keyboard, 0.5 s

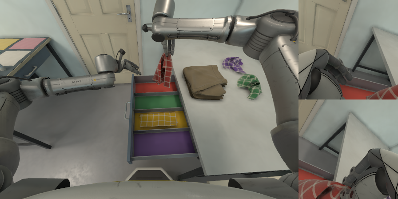R 104 339 598, 18 98 -13, 26 8 96, 0, tips 17 44 134, 25 57 136, 6 54 137, -12 51 131. L -70 431 568, 76 63 16, 35 -19 -92, 50, tips 13 -18 134, 25 -84 136, 6 -84 136, -11 -84 131. Base. Head 0 52. Camera 1376, 0 79 62, 100 0 0

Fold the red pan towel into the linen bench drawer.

R> a6 f3 s5 i1 e11 L> d10 f4 w1 i2 q2 x8 thumb 0 -3 0 index 0 5 0 middle 0 2 0 ring 0 2 0
